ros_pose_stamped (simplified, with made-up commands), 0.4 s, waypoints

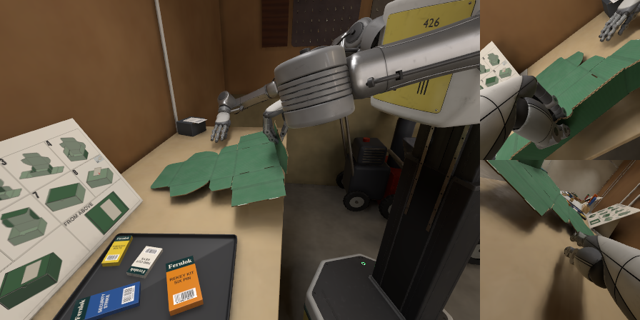R 541 -575 848, 7 20 -98, 34 92 21, 39, tips 31 105 101, 29 155 104, 5 166 110, -19 156 105. L 404 -159 997, -3 1 -100, -95 31 3, 0, tips 17 -42 134, 24 -56 136, 7 -56 135, -12 -54 131. Camera 636 527 1263, -14 -89 -43, -98 17 -4
right_pose: {position: {x: 0.5407, y: -0.5755, z: 0.8478}, orientation: {x: 0.174, y: 0.979, z: 0.103, w: 0.017}}
right_gripper: {position: 0.0390}
right_thumb: {thumb_x: 0.0305, thumb_y: 0.1050, thumb_z: 0.1007}
right_index: {index_x: 0.0287, index_y: 0.1547, index_z: 0.1042}
right_middle: {middle_x: 0.0048, middle_y: 0.1657, middle_z: 0.1101}
right_ring: {ring_x: -0.0189, ring_y: 0.1563, ring_z: 0.1050}
left_pose: {position: {x: 0.4040, y: -0.1595, z: 0.9970}, orientation: {x: 0.589, y: -0.808, z: -0.013, w: 0.010}}
left_gripper: {position: 0.0000}
left_thumb: {thumb_x: 0.0171, thumb_y: -0.0417, thumb_z: 0.1338}
left_index: {index_x: 0.0244, index_y: -0.0564, index_z: 0.1355}
left_middle: {middle_x: 0.0067, middle_y: -0.0556, middle_z: 0.1349}
left_ring: {ring_x: -0.0117, ring_y: -0.0538, ring_z: 0.1308}

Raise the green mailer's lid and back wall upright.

right_pose: {position: {x: 0.5406, y: -0.5753, z: 0.8474}, orientation: {x: 0.174, y: 0.979, z: 0.103, w: 0.017}}
right_gripper: {position: 0.0389}
right_thumb: {thumb_x: 0.0308, thumb_y: 0.1050, thumb_z: 0.1007}
right_middle: {middle_x: 0.0051, middle_y: 0.1653, middle_z: 0.1103}
left_pose: {position: {x: 0.3838, y: -0.1539, z: 1.0227}, orientation: {x: 0.576, y: -0.816, z: -0.038, w: 0.026}}
left_gripper: {position: 0.0002}
left_thumb: {thumb_x: 0.0161, thumb_y: -0.0597, thumb_z: 0.1268}
left_index: {index_x: 0.0227, index_y: -0.0458, index_z: 0.1310}
left_middle: {middle_x: 0.0060, middle_y: -0.0509, middle_z: 0.1327}
left_ring: {ring_x: -0.0114, ring_y: -0.0519, ring_z: 0.1303}
